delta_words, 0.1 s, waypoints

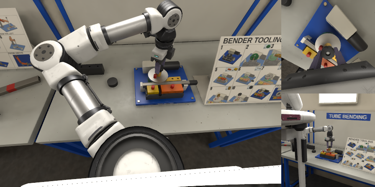R 89 393 409, 1 100 0, 52 -1 85, 39. Base. Head -4 56. Camera 514, 0 83 56, 100 0 0

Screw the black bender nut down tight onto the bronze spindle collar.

R left 4 up 1 away 3 cw 42 tipleft 1 close 13 B501500500 E498498
